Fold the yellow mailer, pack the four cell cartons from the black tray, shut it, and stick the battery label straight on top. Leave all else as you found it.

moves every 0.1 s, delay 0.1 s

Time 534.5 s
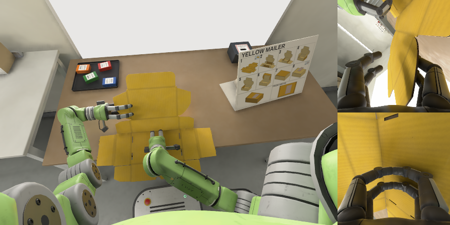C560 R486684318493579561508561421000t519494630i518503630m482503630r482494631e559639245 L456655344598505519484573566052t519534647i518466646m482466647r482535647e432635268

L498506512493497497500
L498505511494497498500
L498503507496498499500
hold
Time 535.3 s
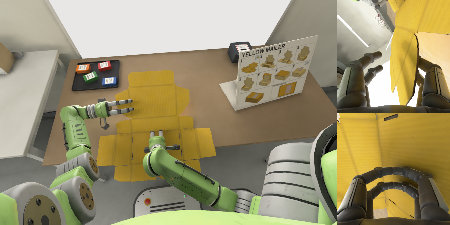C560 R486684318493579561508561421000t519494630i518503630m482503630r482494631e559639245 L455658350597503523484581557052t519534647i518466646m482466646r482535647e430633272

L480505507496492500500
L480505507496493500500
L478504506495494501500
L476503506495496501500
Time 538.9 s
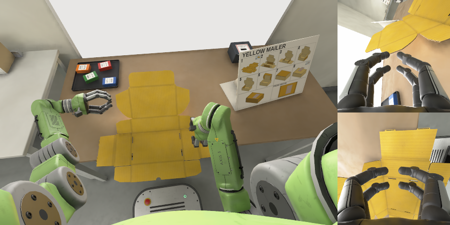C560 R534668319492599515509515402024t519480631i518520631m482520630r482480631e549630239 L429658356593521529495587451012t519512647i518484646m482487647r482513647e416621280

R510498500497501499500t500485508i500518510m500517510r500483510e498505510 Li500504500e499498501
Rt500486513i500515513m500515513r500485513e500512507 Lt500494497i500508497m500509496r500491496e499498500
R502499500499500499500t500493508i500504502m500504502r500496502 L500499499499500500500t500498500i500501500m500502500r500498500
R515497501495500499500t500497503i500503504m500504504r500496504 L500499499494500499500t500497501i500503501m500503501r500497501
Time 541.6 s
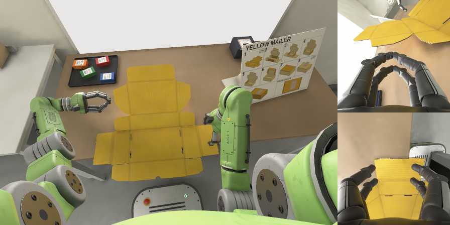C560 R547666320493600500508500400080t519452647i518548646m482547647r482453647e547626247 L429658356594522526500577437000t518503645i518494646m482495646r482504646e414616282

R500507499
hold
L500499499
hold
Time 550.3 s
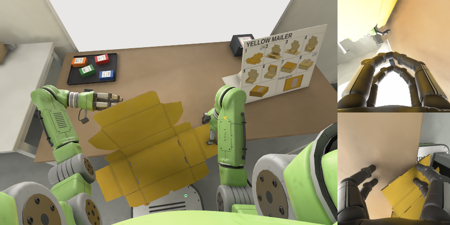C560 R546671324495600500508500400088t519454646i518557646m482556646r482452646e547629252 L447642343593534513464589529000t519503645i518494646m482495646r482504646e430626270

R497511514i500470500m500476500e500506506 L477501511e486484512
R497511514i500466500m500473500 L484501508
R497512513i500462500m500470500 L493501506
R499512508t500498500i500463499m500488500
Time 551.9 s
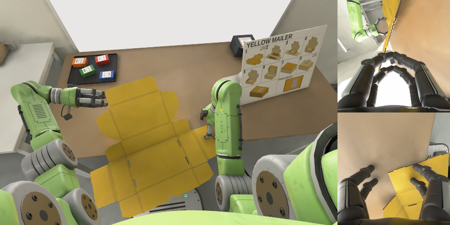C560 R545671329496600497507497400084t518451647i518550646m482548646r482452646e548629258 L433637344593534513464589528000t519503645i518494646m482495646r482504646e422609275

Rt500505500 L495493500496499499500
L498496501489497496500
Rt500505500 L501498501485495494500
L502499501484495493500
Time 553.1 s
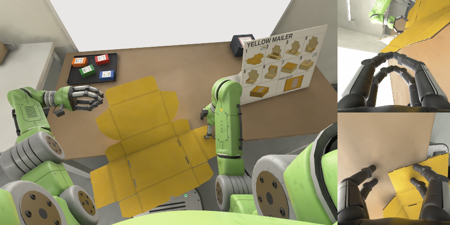C560 R545670329496600497507497400081t518454646i518550646m482548646r482452646e548629258 L431633342597519516487594470000t519503645i518494646m482495646r482504646e419600276

L502499500485495494500e502507494
Rt500501501e500510492 L502499500485495494500e503510493
L502500501484495493500
L502499501484494493500
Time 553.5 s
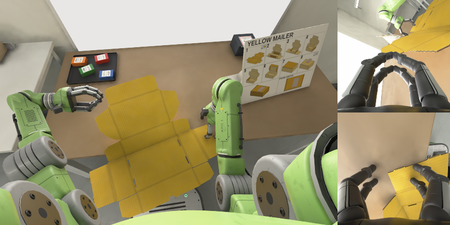C560 R545669329496600497507497400080t519454647i518550646m482548646r482452646e548628258 L432631342597513520499586449000t519503645i518494646m482495646r482504646e420602274

L502499501484494493500
L502499500484495493500
Rt499500500 L501499500484495493500
L501500501484495493500
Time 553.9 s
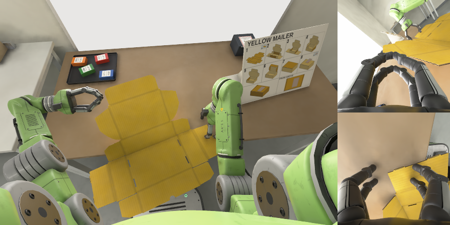C560 R545669329496600497507497400080t519454647i518549646m482548646r482452646e548628258 L432630341596508525512571431000t519503645i518494646m482495646r482504646e421602272

L502499501484495493500
L502500501484495493500
Rt500499500 L502500501484495494500t500475483i500538472m500539470r500461470
L502501501483497494500t500488492i500522487m500522486r500478486
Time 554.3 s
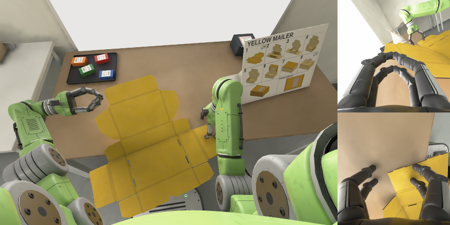C560 R545669329496600497507497400080t518454647i518549646m482548646r482452646e548628258 L432629341595505531525549416000t519503645i518494646m482495646r482504646e422602268

L502501501487499496500t500503500i500502498m500501498r500499498
Ri500464498 L501501502494500498500t500507502i500496501m500494501r500506501
hold
Lm500497501
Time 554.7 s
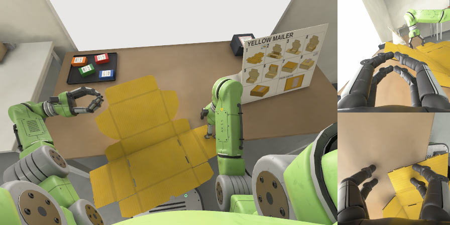C560 R545669329496600497507497400080t518453647i518549646m482548646r482452646e548628258 L432629340595505532528538412000t519508646i518492646m482492646r482508646e423602268

Lt500501500m500499500r500501500
Rt500499500 L502501502495499499500t500503500i500496500m500497500r500503500
L502501502488499496500t499500500i500499500m500500499r500500499e502505498
Re500510492 L502501502484499494500t500505500i500495500m500495500r500505500e502508498
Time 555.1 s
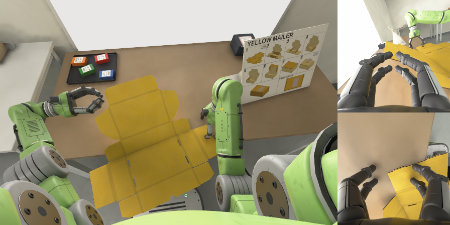C560 R545669329496600497507497400080t519453647i518549646m482548646r482452646e548628258 L432629340595505532529530409007t519512647i518488647m482489647r482511647e423603267

Re500508492 L502501502482499494500t500501500i500499500m500499500r500501500e502508498
Rt500498500i500465498 L502500502482499494500t500505500i500495500m500494500r500506500
L501501502482499494500t500502500i500498500m500498500r500502500
L501501502483498494500t500505500i500494500m500494500r500506500
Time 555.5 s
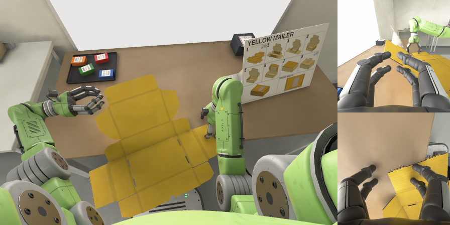C560 R545668329496600496507497400080t519453646i518549646m482548646r482452646e548627258 L432629340595505532532503405015t519516647i518485647m482485646r482515646e423603267

L502501502483498494500t500502500i500498500m500498500r500502500
L502501502482499494500t500505500i500495500m500494500r500505500
L502501502482499494500t500502500i500498500m500498500r500502500
Rt499499500 L502501502482499494500t500505500i500495500m500495500r500505500
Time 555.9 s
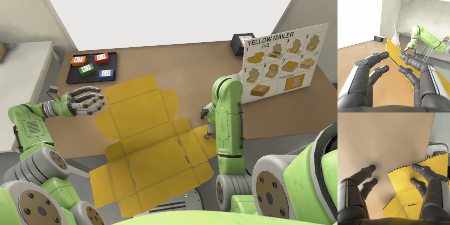C560 R545668329496600496507497400080t519453646i518549646m482548646r482452646e548627258 L432629340594504533533476409024t519520647i518481647m482480647r482519647e424602267

L502501502482499494500t500503500i500497500m500498500r500503500
L501501502482499494500t500505500i500495500m500495500r500506500
L501501502483498494500t500502500i500497500m500497500r500503500
L501501502483498494500t500504500i500495500m500494500r500505500
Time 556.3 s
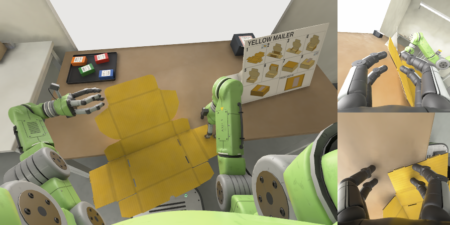C560 R545668329496600496507497400081t518452646i518549646m482548646r482452646e548627258 L432629340594504533531453417032t519524647i518476647m482477647r482524647e424602266

L502501502482499494500i500497500m500497500r500502500
L502501502482499494500t500505500i500495500m500495500r500505500
Rt501499500 L502501502482499495500t500506500i500493500m500494500r500507500
L505506498487500497500r500506500
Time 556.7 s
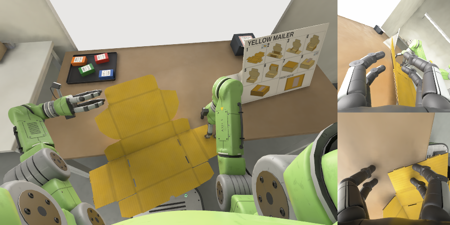C560 R545668329496600496507497400081t518452646i518549646m482548646r482452646e548627258 L433629340594504534528431433041t519529647i518472647m482472647r482528647e424602266

L510511492493501499500
Rt500500501 L513515488498502501500
L514517487499502502500m500499500
L514517488499503502500
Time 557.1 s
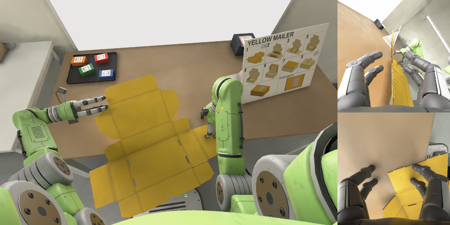C560 R545668329496600497507497400081t519452647i518549646m482548646r482452646e548627258 L437635335594507532526425439050t519533647i518467647m482467647r482533647e427603263

L514517489499503502500
L513516489499502502500
L513516488
L512516487499501501500
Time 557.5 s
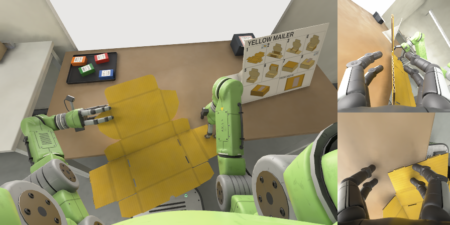C560 R545668329496600497507497400081t518452647i518549646m482548646r482452646e548627258 L442641329595510530527425440050t519533647i518467647m482467647r482533647e431605259

Rt500501500 L511516487500502501500
L510517487
L510518487499501501500
L511517486499501501500
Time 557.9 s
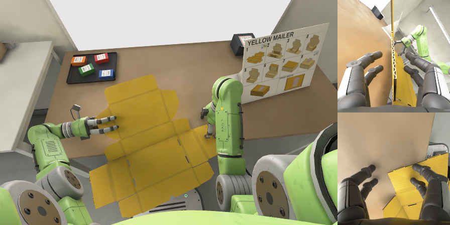C560 R545668329496600497507497400081t518452647i518549646m482548646r482452646e548627258 L446647323595510528526425439050t519533647i518467647m482467647r482533647e433607256

L511517486
L509513490499501501500
Le509525490
Rt500501499 L502502501
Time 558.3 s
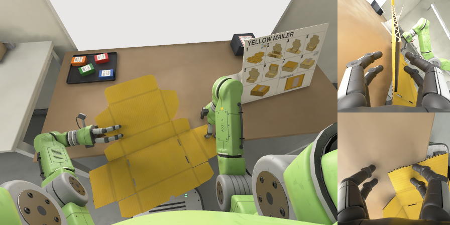C560 R545668329496600497507497400081t518452647i518549646m482548646r482452646e548627258 L449653317595512527527425439050t519533647i518467647m482467647r482533647e436608253

hold
Lt500499500i500501500m500501500r500499500
Lt500494500i500505500m500505500r500495500
Rt500500501
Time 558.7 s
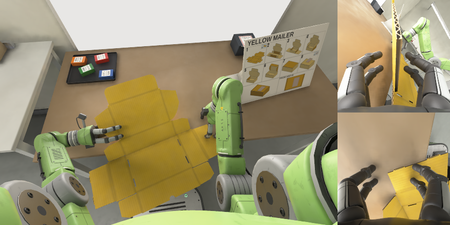C560 R545668329496600496507496400080t518453646i518549646m482548646r482452646e548627258 L449653317596512527526425439049t519532647i518467647m482468647r482533647e436608253

Lt500494500i500505500m500505500r500495500
Lt500494500i500505500m500505500r500495500
Rt500499500 Lt500494500i500505500m500505500r500495500
Rt500499500i500464498 Lt500494500i500505500m500505500r500495500
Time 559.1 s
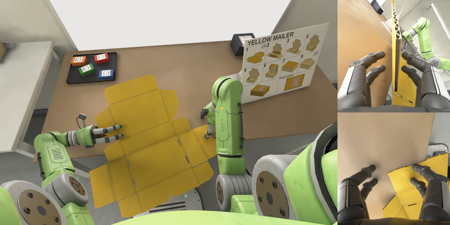C560 R545668329496600497507497400080t518453647i518549646m482548646r482452646e548627258 L449653317596512527526425439034t519524647i518474647m482474647r482526647e436608253

Lt500494500i500505500m500505500r500495500
Lt500494500i500505500m500505500r500495500
Lt500494500i500505500m500505500r500495500
Lt500494500i500505500m500505500r500495500
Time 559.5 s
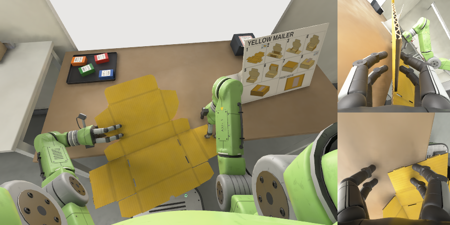C560 R545668329496600496507497400080t518453647i518549646m482548646r482452646e548627258 L449653317596512527526425439020t519516647i518479647m482480647r482520647e436608253

Rt500499500 Lt500494500i500505500m500505500r500495500
Lt500494500i500505500m500505500r500495500
Lt500494500i500505500m500505500r500495500
Lt500495500i500505500m500505500r500495500
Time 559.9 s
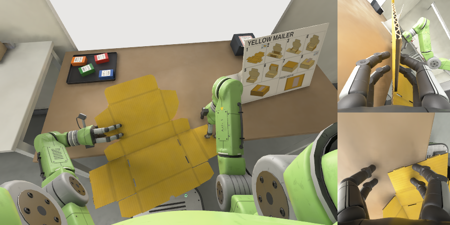C560 R545668329496600496507497400080t518453647i518549646m482548646r482452646e548627258 L449653317596512527526425439005t519507647i518486647m482486647r482514647e436608253

Li500506500m500505500r500495500
Rt500498500 Li500506500m500505500r500495500
Ri500464497 Li500501500m500503500r500495500
Lm500500499r500495500
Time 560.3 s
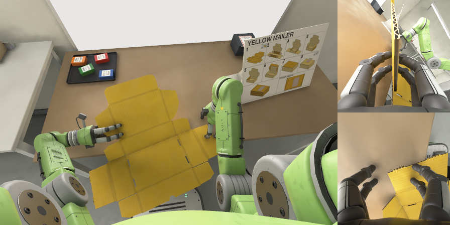C560 R545668329496600496507497400080t518452646i518549646m482548646r482452646e548627258 L449653317596512527526425439000t519506648i518490648m482490647r482509647e436608253

Lt500484492i500521489m500520490r500482490
Lt500473483i500537476m500536477r500468477
Lt500467476i500546464m500544465r500460466
R501510501 Li500545465m500543466r500461468
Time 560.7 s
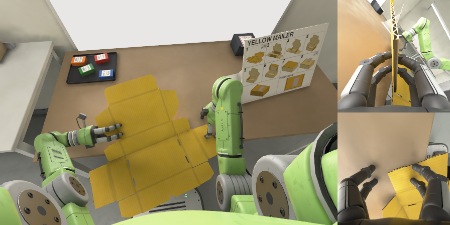C560 R545668329496600496507497400081t518452646i518549646m482548646r482452646e548627258 L449653317596512527526425439000t519503646i518491646m482492646r482504645e436608253

R502506501 Lt500469477
R502502502 Lr500462469
R502499502t500501500i500472497
R501496500i500492499 L500500503500501500500
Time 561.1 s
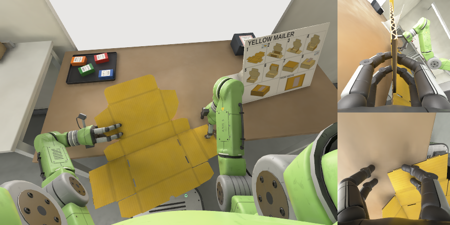C560 R545668328495600497508497400053t519451647i518520645m482548646r482452646e547627257 L449653317596512527527425440000t519503646i518491646m482492646r482504645e436608251

Ri500518503 L501499506500502500500
Ri500529503 L502498508500502500500e497505507
R500499499i500527502 L501498510500502500500
Ri500517500 L502499512500503500500
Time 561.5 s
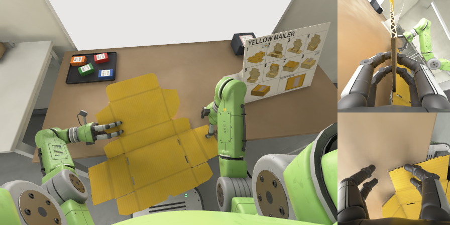C560 R545667328493600499508500400068t518452647i518536647m482548646r482452646e547627255 L449652320596512524525425439000t519503646i518491646m482492646r482504645e435608253

L503498514500503500500
L503499515500503500500
L502499516500503500500
L502499516500503500500
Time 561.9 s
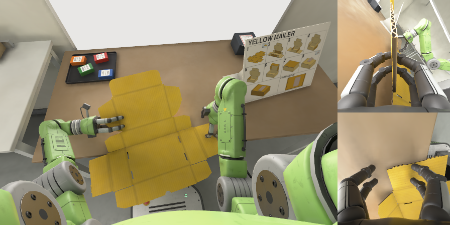C560 R545666328493600499508500400079t518452647i518547647m482548646r482452646e547627255 L450652326597512519522425438000t519503646i518491646m482492646r482504645e432609259

L503499516500503500500
L503499517500504500500
L503499517500504500500
L503499517501504501500
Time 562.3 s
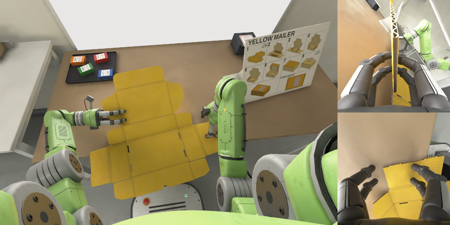C560 R545666328493600499508500400079t518452647i518547647m482548646r482452646e547627255 L452651334599511513517425436000t519503646i518491646m482492646r482504645e428609269

L503499516503503501500
L504497514505503501500
L504495512506503502500
L505494510507504502500
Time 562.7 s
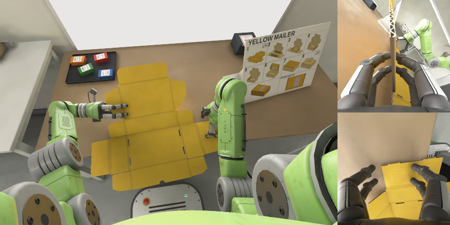C560 R545666328493600499508500400079t518452647i518547647m482548646r482452646e547627255 L453651340599512508514428432000t519503646i518491646m482492646r482504645e427609274

L504494509508503502500
L504495508509503502500
L504495506508503502500
L504495506508503501500
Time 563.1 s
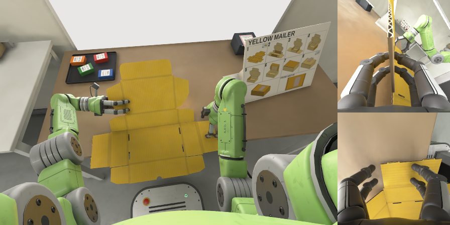C560 R545666328493600499508500400079t518452647i518547647m482548646r482452646e547627255 L455649344599514505512437424000t519503646i518491646m482492646r482504645e426608278

L503495505508503501500
L503495503509502501500
L503495501509502501500
L502497500506501501500
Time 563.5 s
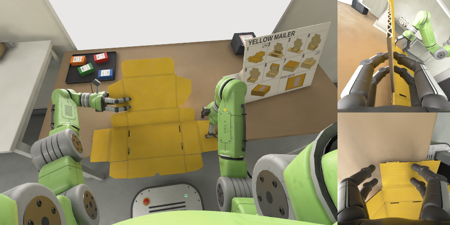C560 R545667328493600499508500400079t518452647i518547647m482548646r482452646e547627255 L456647345599515503510447416000t519503646i518491646m482492646r482504645e427608281

L501498500503501500500
hold
hold
L500499499
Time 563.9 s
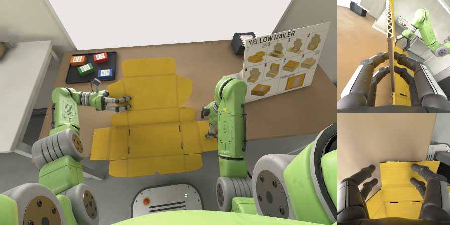C560 R545667328493600499508500400079t518452647i518547647m482548646r482452646e547627255 L456647346599515502509450414000t519503646i518491646m482492646r482504645e427608281

Rt500502500m500499500r500501500
R501500496t500506497i500496498m500495498r500506497 Li500545464m500542467r500462470
R501500492t500506497i500495498m500494498
R501499489500500499500t500507493i500490490m500492493r500507493
R501499488t500506493i500494493m500494493r500505493
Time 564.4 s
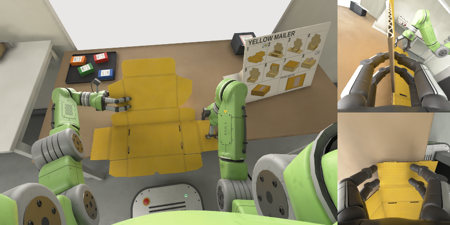C560 R545667326493600499508500400069t518458644i518543645m482543645r482458644e547627253 L456646346599515502509450414000t519503646i518491646m482492646r482504645e427608281

R501501491500500499500t500505493i500496493m500496493r500505493
R501504495i500498495m500497494r500503495
R501505499t500503500i500496499m500496499r500504499 L500500498503501500500
R501506500t500510501i500483496m500483497r500517497e500501501 L500501496507502501500e502508496
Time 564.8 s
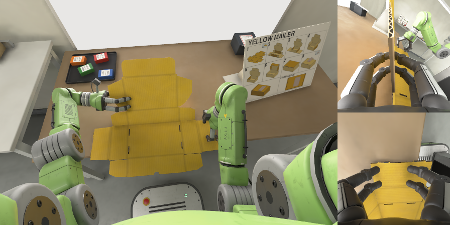C560 R546667323495600499508500400055t518464636i518535636m482536636r482465635e547627250 L456646346599515502509450414000t519503646i518491646m482492646r482504645e427608281

R500506499t500499500i500500499m500500499r500500499 L500499491511502501500
R500505498t500502500i500496498m500495498r500505498 L501497485515501501500
R500503499t500508497i500489495m500488494r500511495 L501495482517500501500
Rt500496498i500506500m500505500r500494500 L501495481518501502500
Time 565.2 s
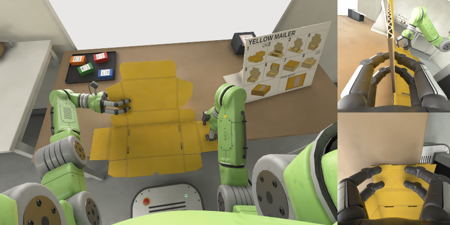C560 R546669323495600499508500400044t518469636i518529634m482528634r482472634e547627249 L456645342599516503509466406000t519503646i518491646m482493646r482505645e428610277

L502496481518501502500
Rt500490499 L502498481518501502500
Rt500494500i500505501r500495501 L503499481518501501500
Rt500498500m500502500 L503500480518501501500
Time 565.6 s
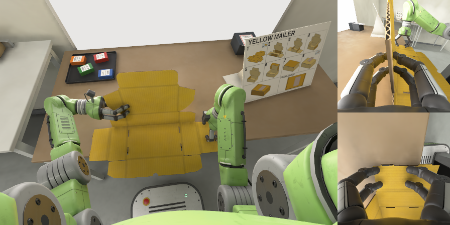C560 R546670323495600499508500400054t518464634i518534634m482533635r482466634e547628250 L456643335598518508509491401000t519502646i518491646m482493646r482505645e432613267

Rt500502500i500502501 L503501480518501502500
Rt500503501 L503503480518501502500
L502505481518501502500
L502506481518501502500
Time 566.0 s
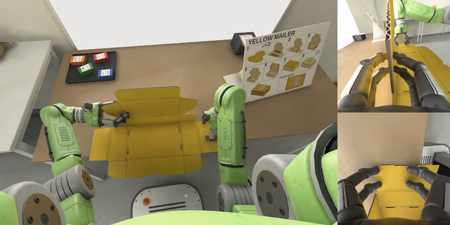C560 R546670324495600499508500400054t518465634i518535635m482535635r482465635e547628250 L457642328598517512509518402000t519502646i518491646m482493646r482505645e436616258

L502507481518501502500
L502509482518501502500
L502511483517501502500
L502512482517501502500
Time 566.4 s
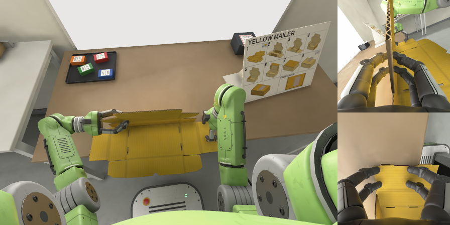C560 R545669324495600499508500400055t518465635i518535635m482535635r482465635e547628250 L457644321597515517508543410000t519502646i518491646m482493646r482505645e440618250

R500501500 L503513482517501502500
L502514484517500502500i500544466r500461468
L502514485517500502500
L502513486518501502500
